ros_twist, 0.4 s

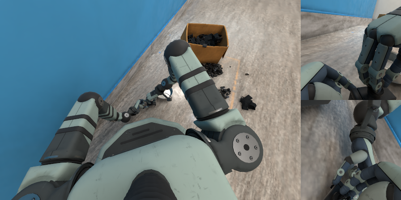R 420 -123 52, 0 0 -100, 6 100 0, 8, tips 14 29 104, 19 48 105, 5 50 106, -8 33 53. L 424 -91 24, -9 -87 -49, -100 10 0, 15, tips 12 -21 104, 13 -58 105, 5 -38 53, -9 -36 47. Head -17 63. Camera 113 -19 723, 43 -13 -89, -30 -96 0

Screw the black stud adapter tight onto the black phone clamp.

right_twist: {linear: {x: 0.001, y: 0.001, z: 0.000}, angular: {x: -0.01, y: -0.01, z: -1.29}}
right_gripper: {position: 0.000}
right_thumb: {thumb_x: -0.002, thumb_y: -0.002, thumb_z: 0.002}
right_index: {index_x: 0.000, index_y: 0.000, index_z: 0.000}
right_middle: {middle_x: 0.000, middle_y: 0.000, middle_z: 0.000}
right_ring: {ring_x: 0.000, ring_y: 0.000, ring_z: -0.006}
left_twist: {linear: {x: 0.000, y: 0.000, z: 0.000}, angular: {x: 0.00, y: 0.00, z: 0.00}}
left_gripper: {position: 0.000}
left_thumb: {thumb_x: 0.000, thumb_y: 0.000, thumb_z: 0.000}
left_index: {index_x: 0.000, index_y: 0.000, index_z: 0.000}
left_middle: {middle_x: 0.000, middle_y: 0.000, middle_z: 0.000}
left_ring: {ring_x: 0.000, ring_y: 0.000, ring_z: 0.000}
head: {pan: 0.00, tilt: 0.00}
